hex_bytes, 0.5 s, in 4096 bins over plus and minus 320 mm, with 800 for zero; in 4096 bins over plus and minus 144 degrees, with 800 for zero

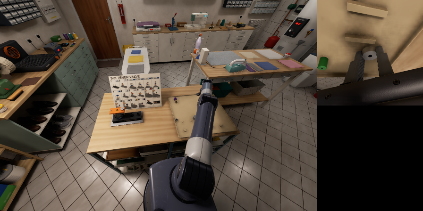R 470 734 756, 33 91 25, -61 1 79, 24. Base. Head -8 49. Camera 754, 0 75 66, 100 0 0

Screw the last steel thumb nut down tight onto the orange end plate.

7C8809749800800800DEF800800800800800
